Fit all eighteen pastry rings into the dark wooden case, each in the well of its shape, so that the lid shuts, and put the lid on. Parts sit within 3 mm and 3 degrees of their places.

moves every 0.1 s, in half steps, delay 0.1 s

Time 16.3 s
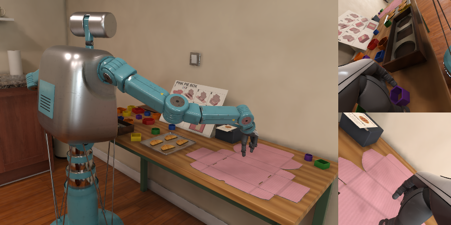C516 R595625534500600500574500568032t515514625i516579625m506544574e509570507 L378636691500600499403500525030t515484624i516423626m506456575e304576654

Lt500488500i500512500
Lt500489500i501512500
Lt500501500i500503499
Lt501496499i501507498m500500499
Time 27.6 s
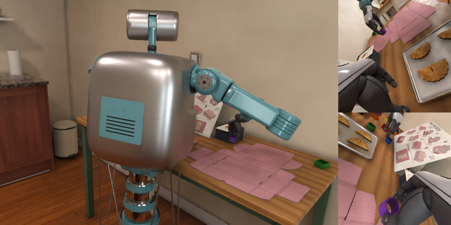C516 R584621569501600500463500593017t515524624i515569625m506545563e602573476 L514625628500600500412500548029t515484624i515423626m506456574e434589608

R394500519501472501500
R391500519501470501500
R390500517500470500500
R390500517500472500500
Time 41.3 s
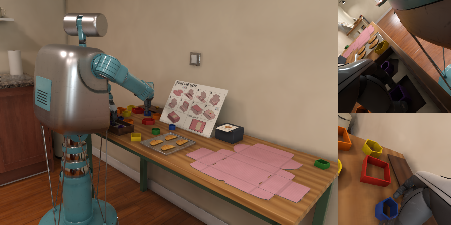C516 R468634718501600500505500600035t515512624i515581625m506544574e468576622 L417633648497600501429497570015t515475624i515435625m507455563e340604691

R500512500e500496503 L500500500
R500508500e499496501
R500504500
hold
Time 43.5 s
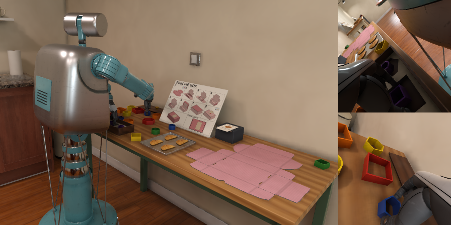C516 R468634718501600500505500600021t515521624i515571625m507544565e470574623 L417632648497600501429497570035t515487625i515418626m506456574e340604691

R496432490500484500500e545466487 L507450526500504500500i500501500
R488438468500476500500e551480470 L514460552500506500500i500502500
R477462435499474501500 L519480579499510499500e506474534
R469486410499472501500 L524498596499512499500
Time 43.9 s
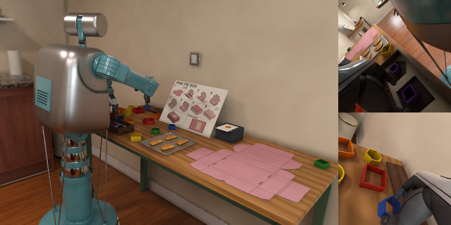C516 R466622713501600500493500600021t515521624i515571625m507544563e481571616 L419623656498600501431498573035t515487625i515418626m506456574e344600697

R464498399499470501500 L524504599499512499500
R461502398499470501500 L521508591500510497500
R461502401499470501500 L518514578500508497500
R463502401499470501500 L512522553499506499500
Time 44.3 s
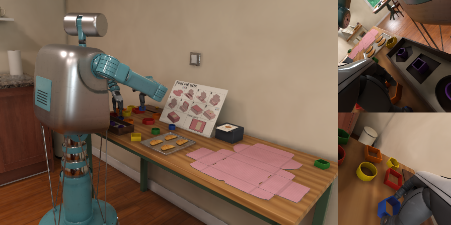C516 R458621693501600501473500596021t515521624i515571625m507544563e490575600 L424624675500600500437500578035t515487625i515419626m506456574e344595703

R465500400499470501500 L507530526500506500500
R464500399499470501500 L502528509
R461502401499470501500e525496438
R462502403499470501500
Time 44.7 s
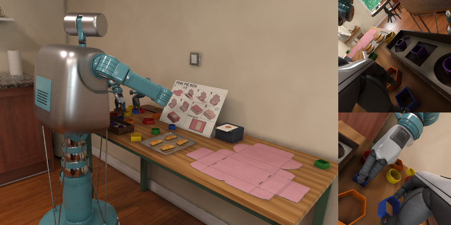C516 R452621675501600501455500589021t515521624i515571625m507544563e495576589 L426629681500600500440500580035t515487625i515419626m506456574e345595703

R463500404499470501500
R465502403497472503500
R465502406499472501500
R468502413499476501500
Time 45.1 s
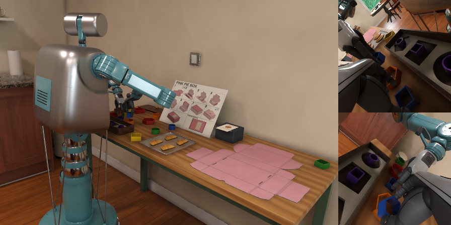C516 R443621652500600501436500577021t515521624i515571625m507544563e499575573 L426629681500600500440500580035t515487625i515419626m506456574e345595703

R471502422499486501500
R474502432
R478504442
R483510456
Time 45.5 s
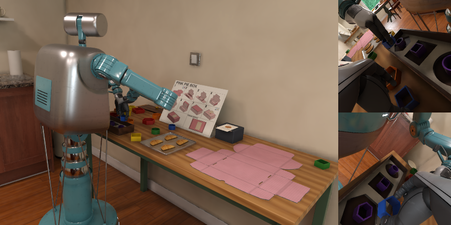C516 R437621636500600501429500571021t515521624i515571625m507544563e499575563 L426629681500600500440500580035t515487625i515419626m506456574e345595703

R489518472
R495518488
R499510496
hold
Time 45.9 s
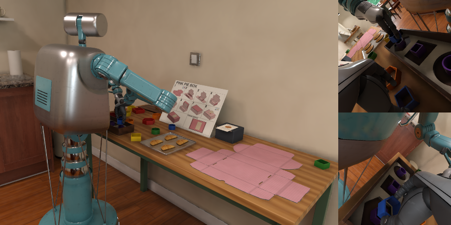C516 R435624631500600500429500571021t515521624i515571625m507544563e498576560 L426629681500600500440500580035t515487625i515419626m506456574e345595703

R500500500
hold
Rt500513497m500501499 L500502500
R500502500499498499500 L500506500
R501504499500498497500 L497510500
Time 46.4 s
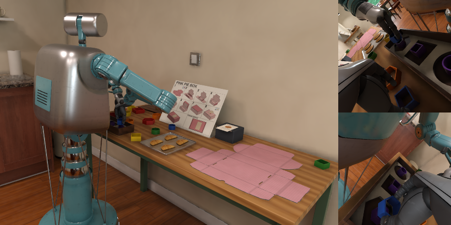C516 R435625631500600500429500571021t515521624i515571625m507545563e498576560 L426630681500600500440500580035t515487625i515419626m506456574e345595703

R503504500 L497510500500498500500
R501506499 L499510501
R500510500 L500508500
R500512500 L500508500
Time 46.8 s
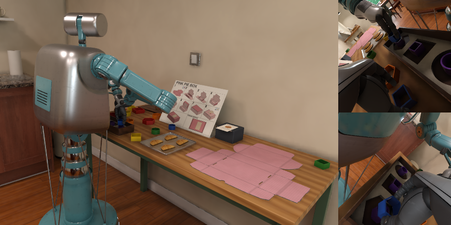C516 R435625631501600500429501570022t515521624i515571625m507545562e498576560 L425632681500600500439500579035t515487625i515419626m506456574e344595703

R500510500 L500510500
R500508500 L500510500
R500510500 L500510500
R500510500 L500510500
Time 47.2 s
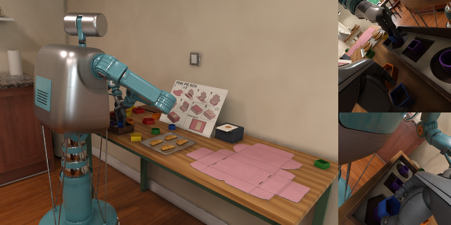C516 R435628631501600500429501570022t515521624i515571625m507545562e498577559 L425634681500600500439500579035t515487625i515419626m506456574e343596702

R499510501 L500510500
R499510501
R499510501
R499510501
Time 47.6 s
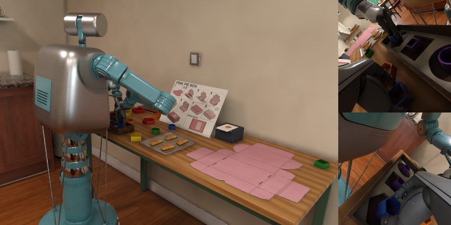C516 R435630631501600500429501570022t515521624i515571625m507545562e497578559 L425635681500600500439500579035t515487625i515419626m506456574e343596702

R499510501
R499510501
R500510500
R500510500
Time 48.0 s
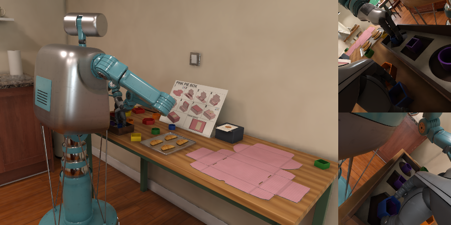C516 R434632631501600500429501570022t515521624i515571625m507545562e497579559 L425635681500600500439500579035t515487625i515419626m506456574e343596702

R500510500
hold
hold
hold
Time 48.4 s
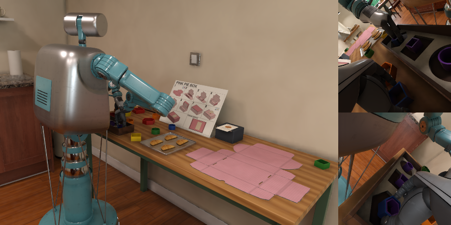C516 R434634631501600500429501570022t515521624i515571625m507545562e496580559 L425635681500600500439500579035t515487625i515419626m506456574e343596702

Rt500506499i501494499 Lt500494500i500506500
Rt500499500i500501500 Lt500489500i500512500
Lt500489500i500512500
Rt500499500i500501500 Lt500489500i500513500
Rt500498500i500502500 Lt500501499i500503499
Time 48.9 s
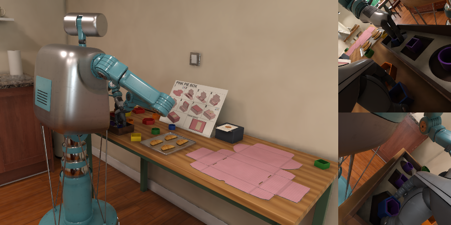C516 R434634631501600500429501570024t514520624i515573625m507545562e496580559 L425635681500600500439500579021t515479625i515428626m506456574e343596702

Rt500497500i500503500 Lt501496499i501507498m500500499
Rt500493500i500507500m500499505 Lt501490498i501511497m500500497
Rm500499506 Lt501486497i501512497
Rt501497500m500500506 Lt501486497m500500497
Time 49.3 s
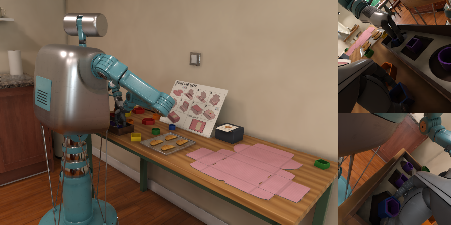C516 R434634631501600500429501570031t514515624i515578625m507544565e496580559 L425635681500600500439500579020t515479625i515431625m506456572e343596702

Rt501499500m500500506 Lt501485497i502513497m500500497
Ri501502500m500500505 Lm500500497
Ri501503500m500499504 Lm500500497
R500488500 L500488500
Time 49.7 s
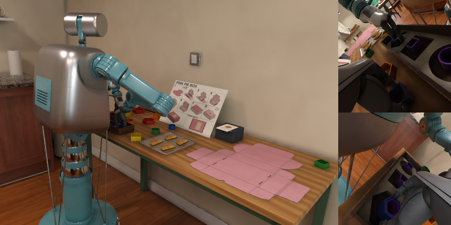C516 R434634631501600500429501570034t515513624i515579625m507544572e496580559 L425635681500600500439500579020t515478624i515431625m506456568e343596702

R500470500 L501470501m500500497
R510456502 L501450499500496500500
R525448507500498500500i500499500 L499436493499494499500m500500497
R554458513500496500500 L492442470499492499500
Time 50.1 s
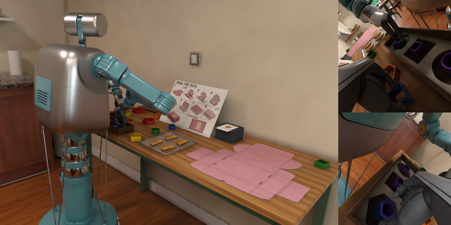C516 R435628631501600500429501570035t515512624i516582625m507543574e498578560 L425630681500600500438500579020t515478624i515431625m506456565e344595703

R582480521500494500500 L484464437500490500500
R601498523499494501500 L481486415500490500500m500499499
R606502523500494500500 L480496411499492501500
R608502525500494500500 L481500418499492501500
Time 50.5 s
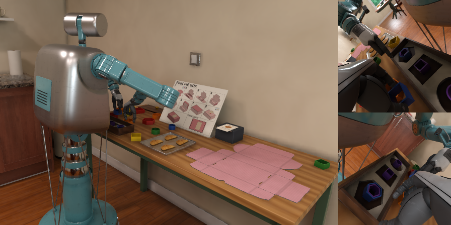C516 R453623635501600500426501567034t515512624i516581625m507543574e502567556 L422621667501600500433500574020t515478624i515431625m506455563e343597701

R605502525500494500500 L482500428500492500500
R605500525500494500500e508484512 L484502440e498524467
R603500523500494500500e507486520 L488504447
R605500525500494500500 L491510463
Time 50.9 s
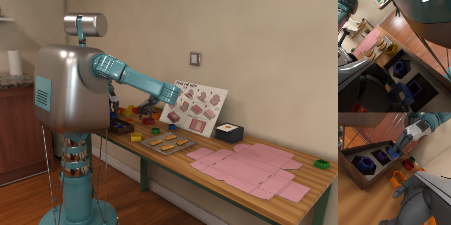C516 R476623640500600500423500564034t515512624i516581625m507543574e503564558 L418621653500600500429500571020t515478624i515431625m506455563e342602694

R605502525499494499500 L494518478
R602502525500494497500 L496516490
R599502524500494497500 L499508496
R588504521500494500500
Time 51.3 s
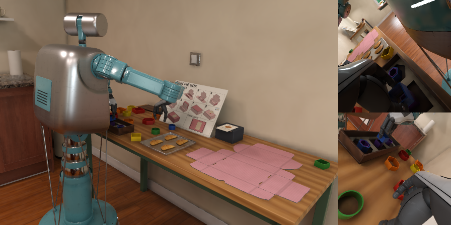C516 R495623645500600500420500560034t515512624i516581625m507543574e504564564 L417624649500600500430500571020t515478624i515431625m506455563e341603693

R574510517500496500500
R549522510
R524530506500498497500 L500500500
R506528500 L500500500500498500500
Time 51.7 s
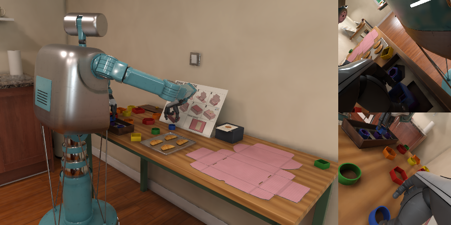C516 R510626648499600501418499558034t515512624i516581625m507543574e503565575 L417624648500600500430500571020t515478624i515431625m506455563e341603692

hold
hold
hold
R500502500t500498500i500502500
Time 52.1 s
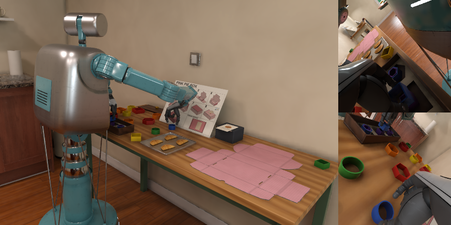C516 R511629648500600501418500557034t515512624i516581625m507543574e502567576 L417624648500600500429500570020t515478624i515431625m506455563e341603692

R501506501 L500504500501500501500
R501510501499502499500 L501508499504500502500
R500512500 L501508499507498502500
R500512500 L501508499
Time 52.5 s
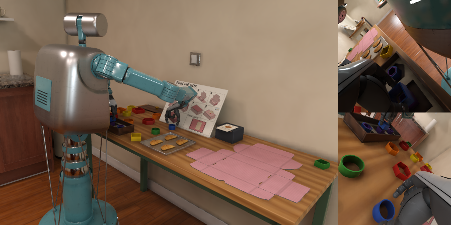C516 R511631648501600500418501558037t515511624i516583625m507543574e502567576 L417625648499600502429498570020t515478624i515431625m506455563e342603692

R500510500 L500508500501500501500
R500510503 L500510500
R500510503 L499512499
R500510500 L500512500
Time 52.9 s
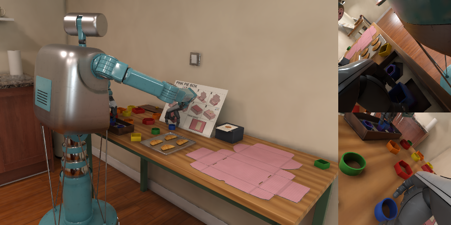C516 R511633648501600500418501558037t515511624i516583625m507543574e502568577 L417627648499600503429497570020t515478624i515431625m506455563e342604692

R501510499 L500510500
R500512500 L500510500500498500500
R500510500 L500510500
R500506500 L500510500
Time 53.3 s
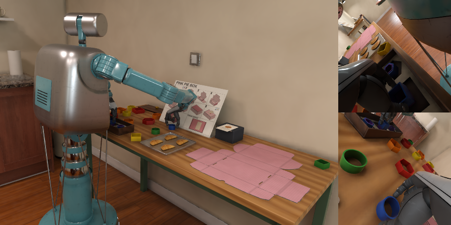C516 R511635648501600500418501558037t515511624i516583625m507543574e501570578 L417630648499600503428497569020t515478624i515431625m506455563e341604691

L500510500
L500510500
L500510500
L500512500
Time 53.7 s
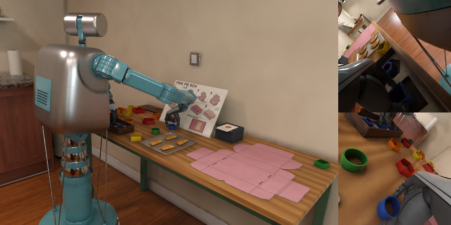C516 R511636648501600500418501558037t515511624i516583625m507543574e501570578 L417632648499600503428497569020t515478624i515431625m506455563e340604690

L500510500
L499506499
hold
L500500500
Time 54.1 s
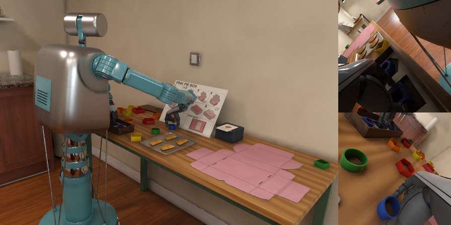C516 R511636648501600500418501558037t515511624i516583625m507543574e501570578 L417633648498600503428497569020t515478624i515431625m506455563e339604690

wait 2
Rt500506500i499494500 Lt501493499i501507499
Rt500512500i499488500 Lt501500500i500501500
Rt500512500i500488500 Lt500501500i500499500
Rt500510500i500489500 Lt500502500i500499500
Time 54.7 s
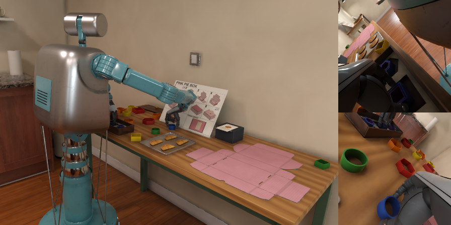C516 R511636648501600500418501558025t515518624i515574625m507543574e501570578 L417633648499600503428497569022t515480625i515430626m506455563e339604690

Rt500499500i501498500 Lt500502500i500498500
Rt500504499i501493499m500500499 Lt500502500i500497500
Rt501510498i502489497m500500497 Lt500507500i500491500m500501504
Rt501513497i501488497 Lt500507500i500490500m500502507
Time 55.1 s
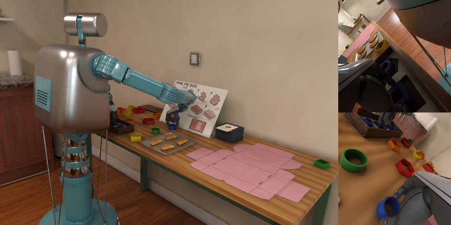C516 R511635648501600500418501558024t515518625i515573626m507543574e501570578 L417633648499600503428497569025t515482624i515427626m506455563e339604690

Rt501515497i501486497m500500497 Lm500502507
Rm500500497 Lm500500506
Rm500500497 Li500496500m500499504
Rm500500497 Li500496500m500499503
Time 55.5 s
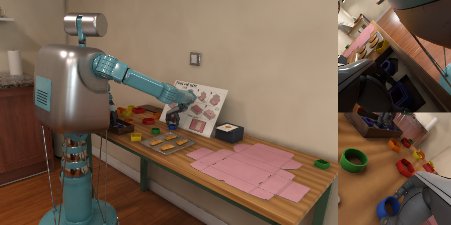C516 R511636648501600500418501558023t515520624i515572625m507543569e501570578 L417633648499600503428497569034t515488624i515421626m506457572e339604690

Li500495500
Rm500500497
Li499494499
hold
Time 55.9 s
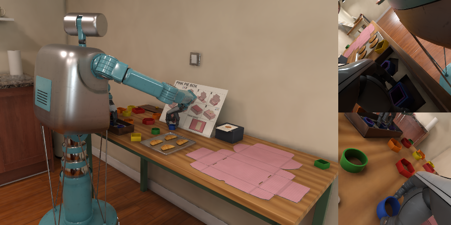C516 R511636648501600500418501558023t515520624i514572625m507543566e501570578 L417633648499600503428497569035t515489624i515420626m506456574e339604690

R500488500m500501498 L500490500i499494500
R500468500e509480492 L500472500
R494446500e514470485 L497456508i501500500
R481430503e514468480 L490450522500504500500i501503500
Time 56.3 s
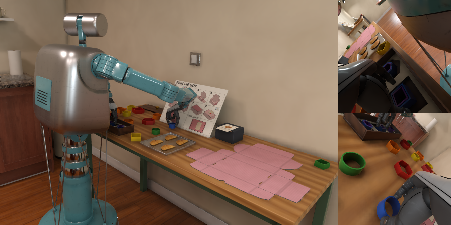C516 R511629648501600500418501558023t515520624i514572625m507544563e503566576 L417628649499600503428497569038t515489624i515414625m506456574e341603691

R453440507 L480460550500510500500
R421468511 L471482579497516500500i500502500
R398492515 L465498596497520500500
R390498517 L461502601499522501500
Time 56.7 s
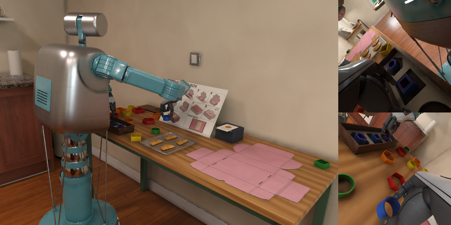C516 R499621650501600500419501558023t515520624i514572625m507544563e504564572 L413623661499600502434498575037t515489624i515417625m506456574e337598698

R390500517 L461502601499522501500e453454534
R391500516e498506513 L463502600497522500500
R390500517e496506520 L462502598499522499500
R390498517e493508528 L461502601500520500500
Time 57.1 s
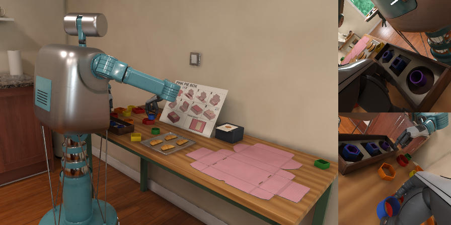C516 R476621654501600500419501558023t515520624i514572625m507544563e503566572 L405623682500600501447499585037t515489624i515417625m506456574e326588706

R390498517e491512535 L460502600500520500500
R391500516e487514543 L462502595499520501500
R391500516500498503500e483516547 L468508585499518501500
R389500516 L476518569500516500500
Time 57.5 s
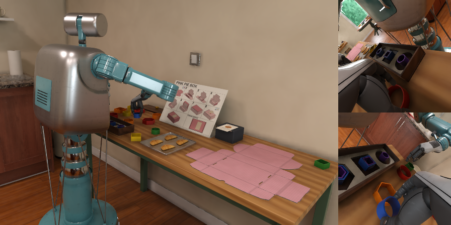C516 R453621658501600500418501558023t515520624i514572625m507544563e501568580 L397624702500600499460501592037t515489624i515417625m506456574e322580710

R387500514 L481526551500512500500
R389500513 L485526537501508501500
R392498513 L490518522
R393500515 L495508510
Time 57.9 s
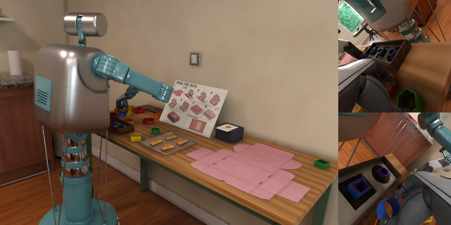C516 R427621662500600499418501557023t515520624i514572625m507544563e494573596 L393629713500600499467501594037t515489624i515417625m506456574e324579711

R400500514
R408500514
R421500511
R433504509
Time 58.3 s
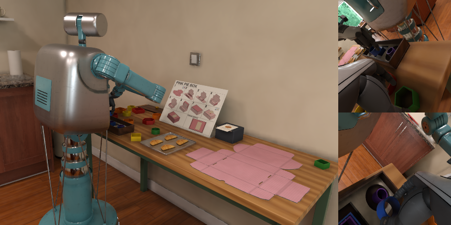C516 R407621665500600499418501557023t515520624i514572625m507544563e483577608 L393629713500600499467500594037t515489624i515417625m506456574e324579711

R450510507
R470518505
R486518502
R496510501
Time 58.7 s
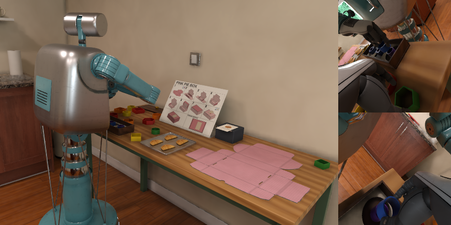C516 R400624666500600500418500557023t515520624i514572625m507544563e478580611 L393629713500600500467500594037t515489624i515417625m506456574e324579711

hold
R500500500
hold
L500502500t500503500i500497500
R499502501 L500506500
R499504501503500500500 L501510501t500503500
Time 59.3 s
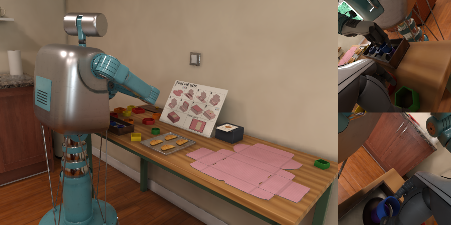C516 R399625666500600500418500557023t515520624i514572625m507544563e478580611 L393629713500600500467500594039t515490624i515416625m506456574e324580711

R499504501 L501512501
R500506503 L500512500
R500508503 L500512500
R500510500 L499512501
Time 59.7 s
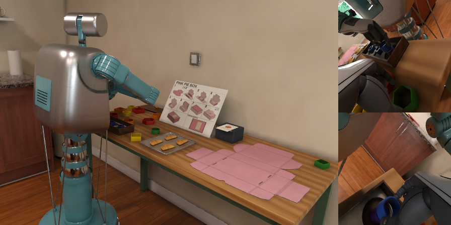C516 R399625666500600501418499557023t515520624i514572625m507544563e478581611 L393631713500600499467501594041t515492624i515415625m506456574e324580711

R500510500 L499510501
R500510500 L500510500
R500510500 L500512500
R500500500 L500500500
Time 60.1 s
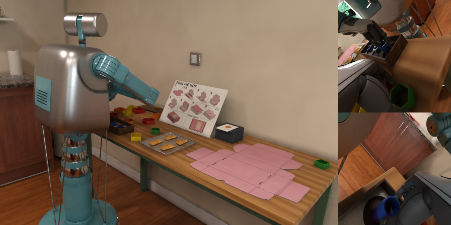C516 R399627667500600501418499557023t515520624i514572625m507544563e477582611 L393634713500600500467500594041t515492624i515415625m506456574e324581710

hold
hold
hold
hold
